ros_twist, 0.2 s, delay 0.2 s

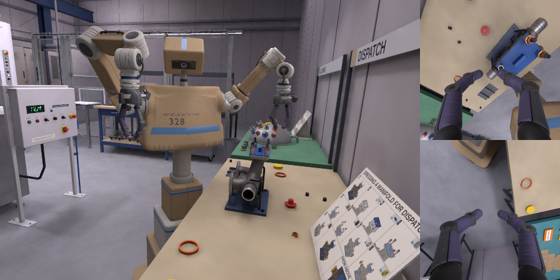R 375 -319 353, 0 0 -100, 86 51 0, 27, tips 0 -22 145, 0 22 146. L 375 320 353, 0 0 -100, 0 -100 0, 26, tips 0 22 146, 0 -21 147. Base. Camera 1221 -461 523, -87 45 -22, 45 89 4

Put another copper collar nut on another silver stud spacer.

right_twist: {linear: {x: -0.002, y: 0.004, z: 0.001}, angular: {x: -0.01, y: 0.00, z: 0.00}}
right_gripper: {position: 0.027}
right_thumb: {thumb_x: 0.000, thumb_y: 0.000, thumb_z: 0.000}
right_index: {index_x: 0.000, index_y: 0.000, index_z: 0.000}
left_twist: {linear: {x: -0.002, y: 0.004, z: -0.001}, angular: {x: 0.00, y: 0.00, z: 0.00}}
left_gripper: {position: 0.026}
left_thumb: {thumb_x: 0.000, thumb_y: 0.000, thumb_z: 0.000}
left_index: {index_x: 0.000, index_y: 0.000, index_z: 0.000}
cmd_vel: {linear: {x: 0.016, y: -0.051}, angular: {z: 0.16}}
